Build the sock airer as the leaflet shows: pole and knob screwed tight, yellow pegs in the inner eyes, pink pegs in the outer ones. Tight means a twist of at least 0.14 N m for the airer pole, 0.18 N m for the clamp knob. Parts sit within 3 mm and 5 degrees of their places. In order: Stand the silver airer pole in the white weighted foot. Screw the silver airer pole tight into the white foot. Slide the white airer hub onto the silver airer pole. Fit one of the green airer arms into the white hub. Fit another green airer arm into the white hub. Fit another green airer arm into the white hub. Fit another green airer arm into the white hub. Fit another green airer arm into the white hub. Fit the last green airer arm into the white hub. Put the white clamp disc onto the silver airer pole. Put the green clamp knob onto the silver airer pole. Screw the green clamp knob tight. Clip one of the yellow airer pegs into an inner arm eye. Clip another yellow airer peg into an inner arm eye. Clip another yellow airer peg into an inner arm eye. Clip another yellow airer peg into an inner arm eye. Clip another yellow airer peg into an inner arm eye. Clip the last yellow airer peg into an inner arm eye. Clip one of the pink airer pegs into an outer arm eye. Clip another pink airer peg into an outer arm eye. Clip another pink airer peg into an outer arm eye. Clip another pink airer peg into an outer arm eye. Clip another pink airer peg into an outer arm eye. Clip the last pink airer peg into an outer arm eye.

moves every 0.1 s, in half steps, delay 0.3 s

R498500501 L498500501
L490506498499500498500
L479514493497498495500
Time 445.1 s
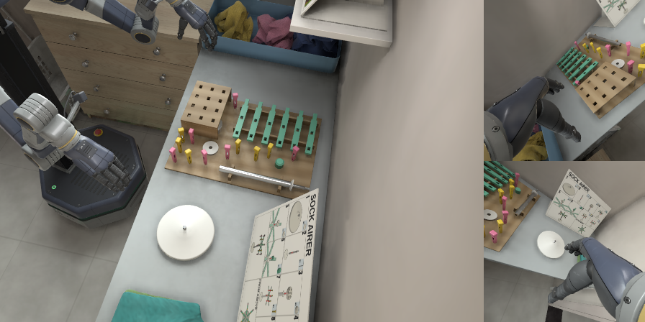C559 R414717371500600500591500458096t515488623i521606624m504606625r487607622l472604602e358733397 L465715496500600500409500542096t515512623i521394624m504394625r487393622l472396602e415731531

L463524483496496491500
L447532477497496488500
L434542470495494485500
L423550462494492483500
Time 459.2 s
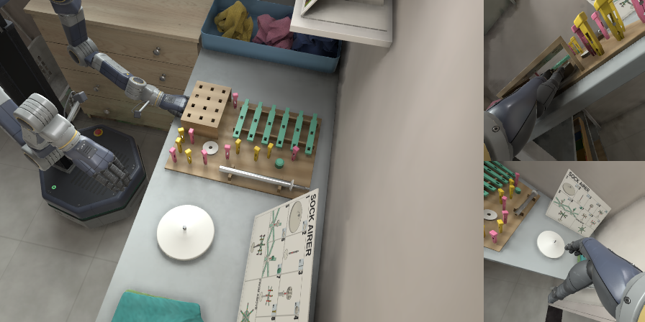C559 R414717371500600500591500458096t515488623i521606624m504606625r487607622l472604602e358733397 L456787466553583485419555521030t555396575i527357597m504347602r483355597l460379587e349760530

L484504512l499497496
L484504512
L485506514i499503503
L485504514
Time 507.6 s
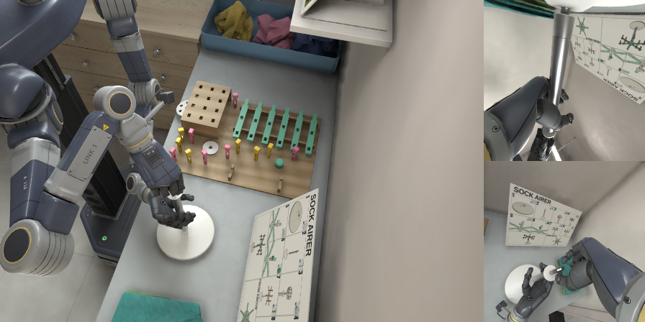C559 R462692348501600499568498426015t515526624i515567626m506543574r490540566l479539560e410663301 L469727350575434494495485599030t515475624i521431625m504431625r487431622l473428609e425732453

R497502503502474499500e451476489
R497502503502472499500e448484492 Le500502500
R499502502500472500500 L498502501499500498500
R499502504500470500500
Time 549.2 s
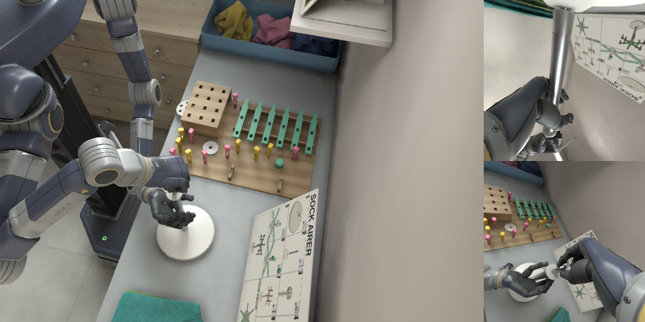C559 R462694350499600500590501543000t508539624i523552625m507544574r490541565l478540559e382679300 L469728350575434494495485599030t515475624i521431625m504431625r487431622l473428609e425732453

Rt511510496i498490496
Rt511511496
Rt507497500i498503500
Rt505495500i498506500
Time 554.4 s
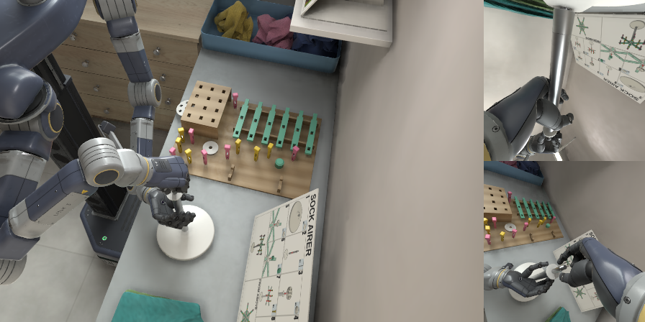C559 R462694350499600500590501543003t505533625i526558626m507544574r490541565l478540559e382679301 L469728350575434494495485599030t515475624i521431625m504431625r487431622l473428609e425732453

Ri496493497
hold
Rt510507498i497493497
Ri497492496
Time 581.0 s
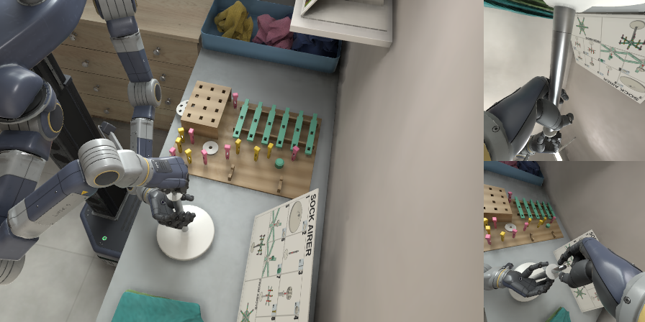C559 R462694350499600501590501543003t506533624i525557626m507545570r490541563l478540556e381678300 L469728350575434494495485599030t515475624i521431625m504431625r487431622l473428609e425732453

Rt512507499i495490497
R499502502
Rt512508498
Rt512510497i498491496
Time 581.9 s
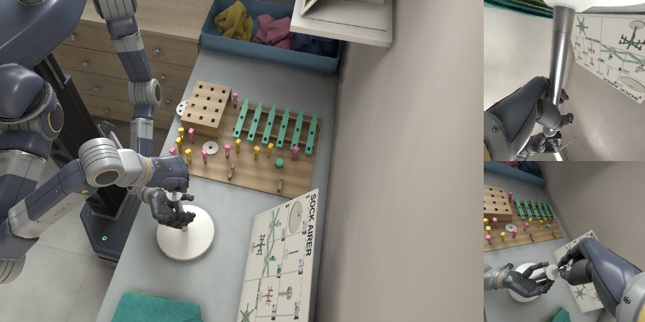C559 R462694350499600501590501544000t507539624i521552626m507545570r490541563l478540556e382678300 L469728350575434494495485599030t515475624i521431625m504431625r487431622l473428609e425732453

Rt508497501i496504500
Rt509494501i497507500
Rt508493501i498507500
Rt501496500i501504500
Rt494499500i506501500
Rt490503500i509497500
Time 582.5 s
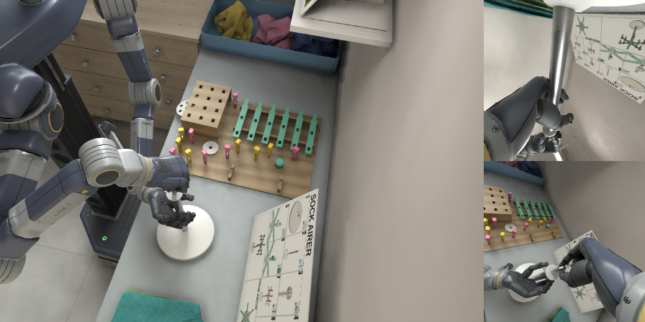C559 R462694350499600501590501543002t512534624i516556626m507545570r490541563l478540556e382678300 L469728350575434494495485599030t515475624i521431625m504431625r487431622l473428609e425732453

Rt490506500i509495500
Rt496507500i504494500
Rt504510499i498490498
Rt510513498i494486496
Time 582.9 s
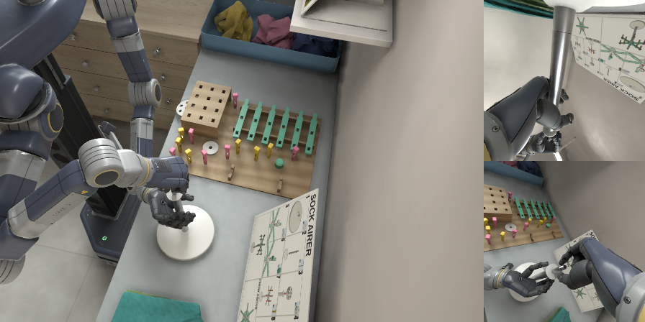C559 R462694350499600501590501543006t509531624i522559626m507545570r490541563l478540556e381678300 L469728350575434494495485599030t515475624i521431625m504431625r487431622l473428609e425732453

Rt511513497i494486495
Rt512507499i496491497
Rt512508498i498492497
Rt513509497
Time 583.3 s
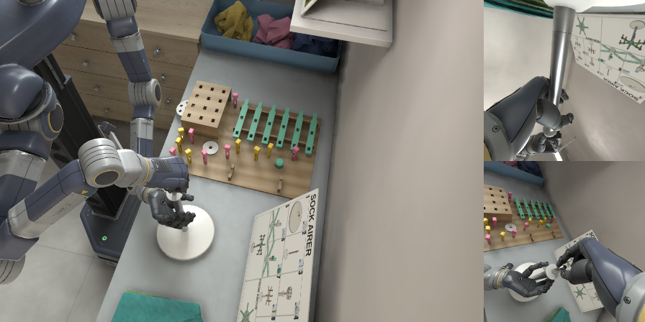C559 R462694350499600501590501543000t507540624i524551625m507545570r490541563l478540556e381678300 L469728350575434494495485599030t515475624i521431625m504431625r487431622l473428609e425732453

Rt513511496i498490495
Ri497489495
Rt513512495i498488494
Rt513513495i499488495
Rt513514495
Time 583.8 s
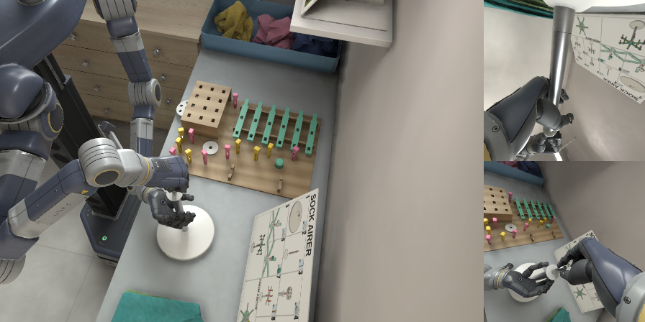C559 R462694350499600501590501543000t508539624i521552626m507545570r490541563l478540556e382678300 L469728350575434494495485599030t515475624i521431625m504431625r487431622l473428609e425732453

hold
Rt510509497i501493497
Rt509499500i499503500
Rt509494501i498509501
hold
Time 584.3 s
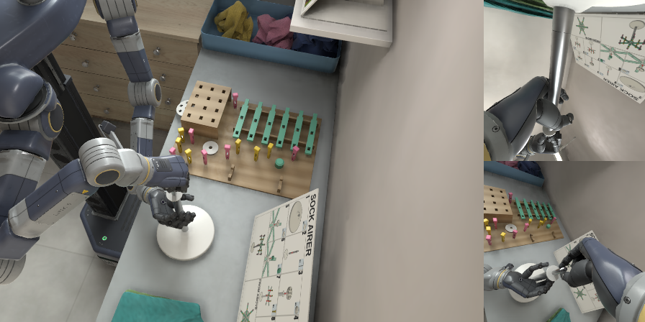C559 R462694350499600501590501544000t506537623i517551625m507545570r490541563l478540556e382678300 L469728350575434494495485599030t515475624i521431625m504431625r487431622l473428609e425732453

hold
Ri500501500
Rt500499500
Rt500501500
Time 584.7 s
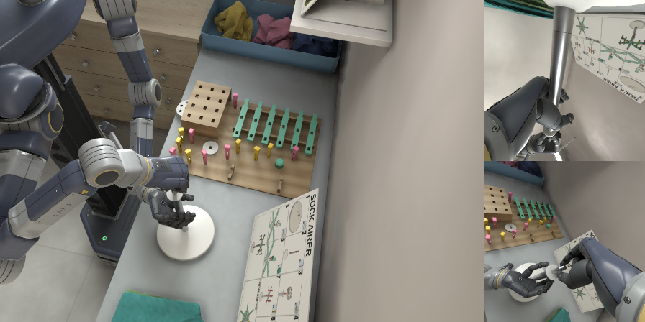C559 R462694350499600501590501543005t515532624i516559626m507545570r490541563l478540556e381678300 L469728350575434494495485599030t515475624i521431625m504431625r487431622l473428609e425732453

Ri500501500m500500502r500500502l500500501
Ri500502499m499499504r500499503l500500502
Rr500499503
Rt500498500i500504500m500499503
Ri499503500m500499501l501499502
R499504502
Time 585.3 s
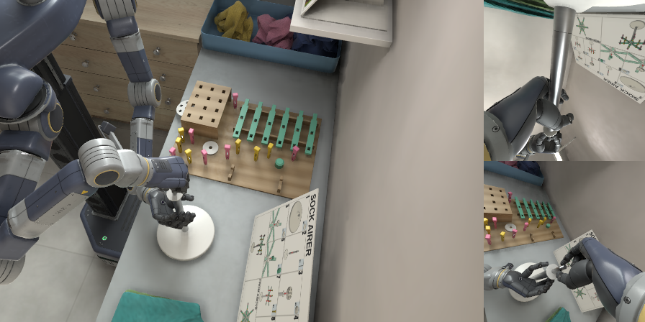C559 R462694350499600501590501543006t515532624i516560625m506544573r490541565l478540558e381678300 L469728350575434494495485599030t515475624i521431625m504431625r487431622l473428609e425732453

Rl500499501
hold
R499504502
hold
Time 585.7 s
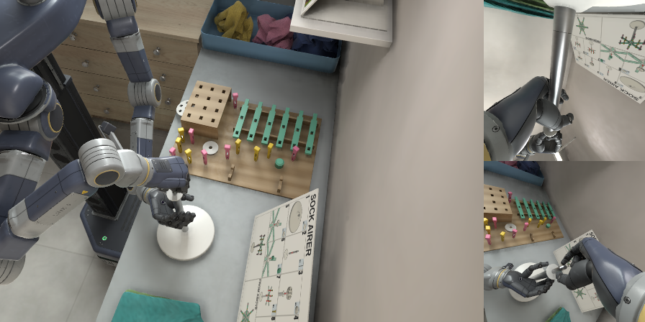C559 R462694350499600501590501543009t515530624i515563625m506544574r490540566l479539560e381678300 L469728350575434494495485599030t515475624i521431625m504431625r487431622l473428609e425732453

hold
R499504502
hold
hold
R499504502
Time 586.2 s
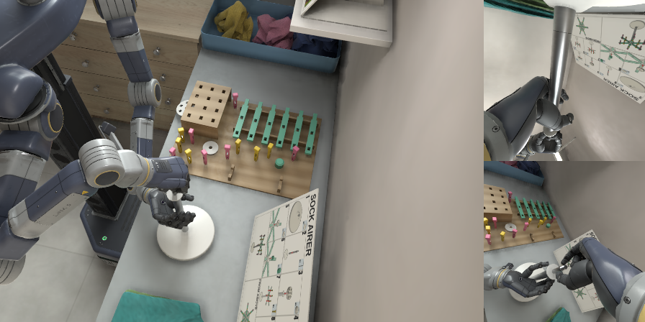C559 R462694350499600501590501543009t515530624i515563625m506544574r490540566l478539560e381679301 L469728350575434494495485599030t515475624i521431625m504431625r487431622l473428609e425732453

hold
hold
hold
R499504502
hold
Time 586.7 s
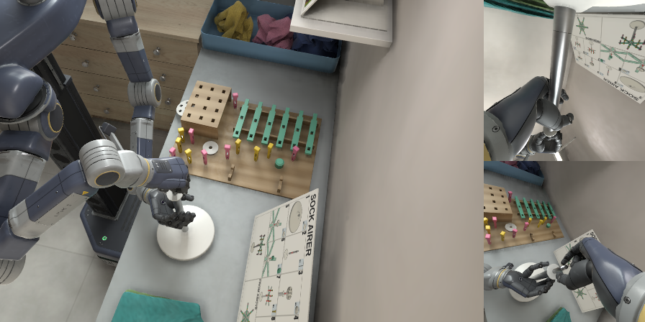C559 R462695350499600501590501543009t515530624i515563625m506544574r490540566l478539560e381679301 L469728350575434494495485599030t515475624i521431625m504431625r487431622l473428609e425732453

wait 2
R499500502
R499498502
R499498502
R499498502
R498498501
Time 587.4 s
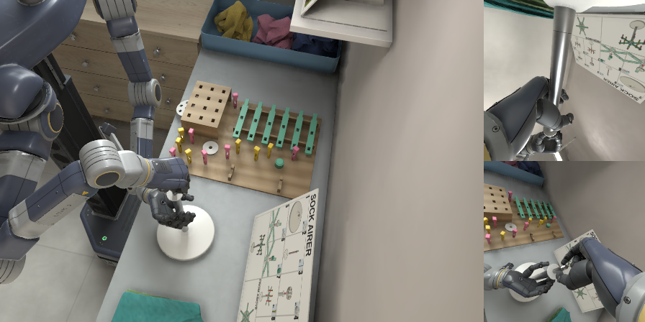C559 R462695350499600501590501543009t515530624i515563625m506544574r490540566l478539560e381679301 L469728350575434494495485599030t515475624i521431625m504431625r487431622l473428609e425732453

R498498501
hold
hold
hold
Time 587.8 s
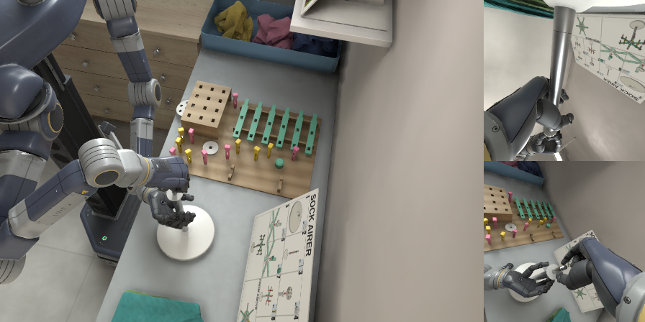C559 R462694350499600501590501543009t515530624i515563625m506544574r490540566l478539560e381678301 L469728350575434494495485599030t515475624i521431625m504431625r487431622l473428609e425732453

hold
Rt500503500i500498500
Rt500504500i500497500
Rt500504500
Rt500504500i501497500
Rt500503500i501497500
Rt500503500i500497500
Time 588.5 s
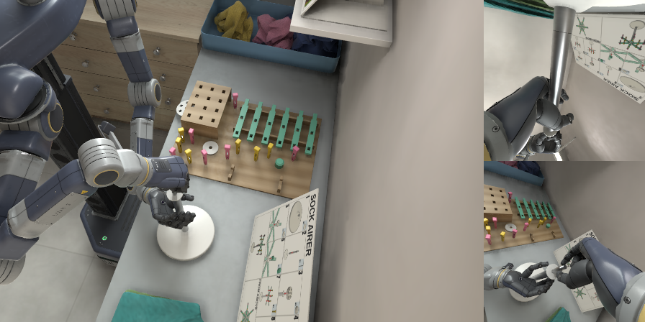C559 R462694350499600501590501543005t515533624i515561625m506543574r490540566l478539560e381678300 L469728350575434494495485599030t515475624i521431625m504431625r487431622l473428609e425732453

Rt500502500i500497500
Rt500501500i499500500
Rt501506498i501495498m500500499r500500499l500500499
Rt501511496i502490496m500500497r500500497l501500497
Rt501514495i502488495
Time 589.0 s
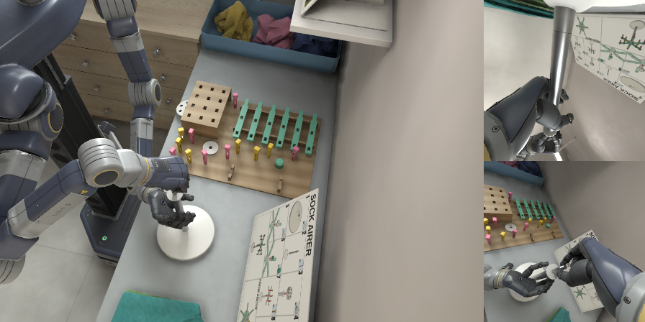C559 R462694350499600501590501543000t515537624i516557625m506544573r490540565l479539559e381678300 L469728350575434494495485599030t515475624i521431625m504431625r487431622l473428609e425732453

Rm500500497r500500497l501501497
Ri502488496m500500497r500500497l501500497
Rm500500497r500500497l500500498
Rm500500497r500500497l500500498
hold
Rm500500497r500501497l500501498
hold
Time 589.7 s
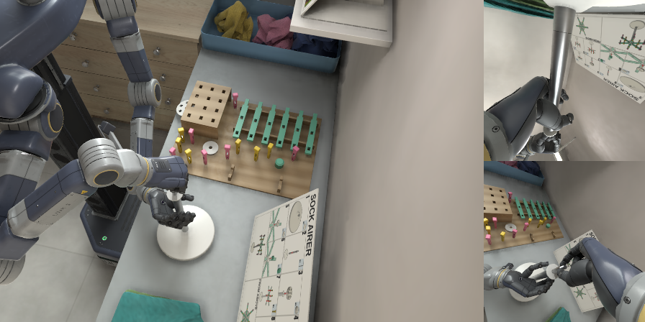C559 R462694350499600501590501543000t515537624i517556625m506544569r490540561l479539555e381678301 L469728350575434494495485599030t515475624i521431625m504431625r487431622l473428609e425732453

Rm500500497l500501498
Rm500500497r499501498
hold
hold
Rm500501499r500502499l500501499
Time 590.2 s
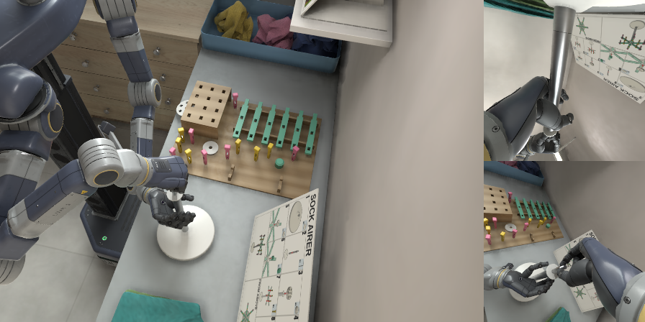C559 R462694350499600501590501543000t515537624i517556625m506544565r490541558l479541552e381678301 L469728350575434494495485599030t515475624i521431625m504431625r487431622l473428609e425732453

hold
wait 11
R499502502500508500500
R499502502500520500500
R499502502498528501500
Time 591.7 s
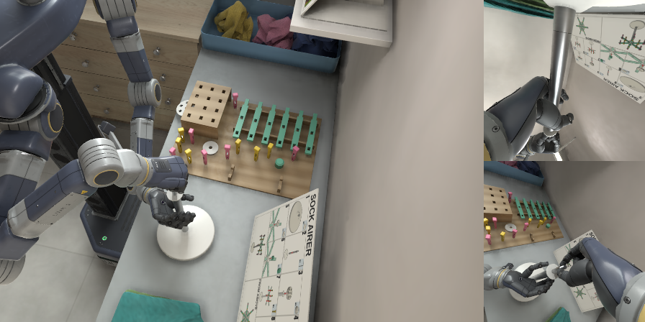C559 R462694350499600501590501543000t515537624i517556625m506545563r490543556l478542551e381678301 L469728350575434494495485599030t515475624i521431625m504431625r487431622l473428609e425732453

R499502502498530501500
R499502502500530500500
R499502502500530500500t502508497i500493497
R501502502498530501500t502506498i500495498
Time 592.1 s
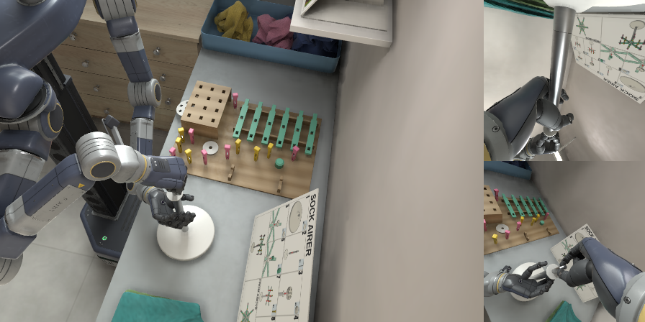C559 R462694350499600500596501529000t515537624i517556625m506545563r490543556l478542551e381677300 L469728350575434494495485599030t515475624i521431625m504431625r487431622l473428609e425732453

R501502502498530501500t503506498
R498502501500530500500l500500501
R499502502500530500500t503506499i500497499m500500501r500500501
R499502502500530500500t504506499l501499501
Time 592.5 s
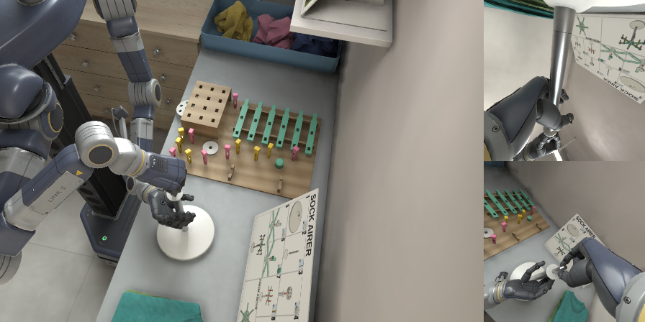C559 R462694350499600500600501506000t513536624i516556625m506545563r490543556l478542551e382673299 L469728350575434494495485599030t515475624i521431625m504431625r487431622l473428609e425732453

R499502502498530501500m500500502r500499501l501499501
R499502502498530501500r500499501
R500502500500530500500
R498502501500530500500
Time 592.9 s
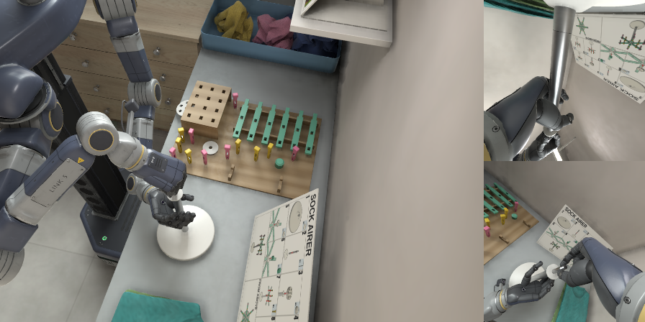C559 R462694350499600501599501483000t515536624i516557625m506545563r490543557l478541552e386669299 L469728350575434494495485599030t515475624i521431625m504431625r487431622l473428609e425732453

R499504502498532501500
R499504502498532501500t501505498
R499502502500530500500
R498502501500522500500
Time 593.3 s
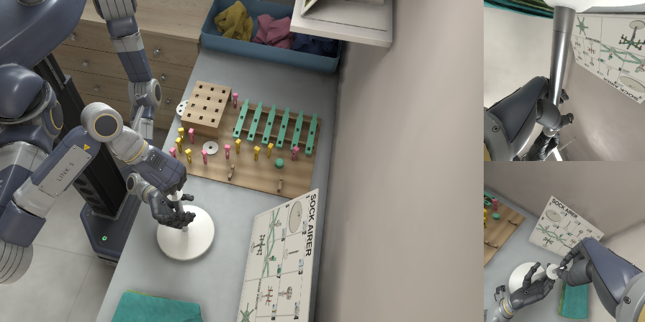C559 R462694350499600501592501461000t516537624i516557625m506545565r490542557l478541552e392664298 L469728350575434494495485599030t515475624i521431625m504431625r487431622l473428609e425732453

hold
R498502501498502501500
Rt500505499i501495499
Rt499506498i501494498
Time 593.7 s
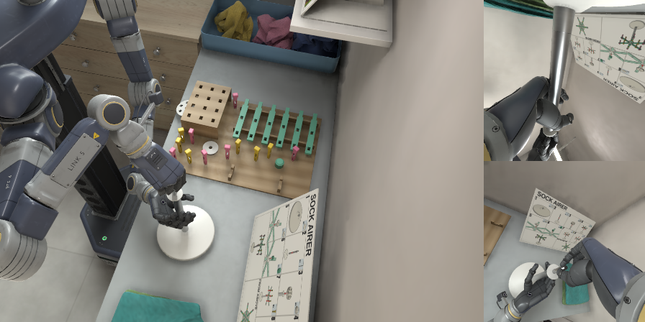C559 R462694350499600501583501444000t516537624i516557625m506545565r490542557l478541552e400659299 L469728350575434494495485599030t515475624i521431625m504431625r487431622l473428609e425732453

Rt500503499i501497499
Rt500500499i500501500
Rt500499500i499502500
R499502502t500498500i499503500
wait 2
Rt500498500m500500502r500500502l500500502
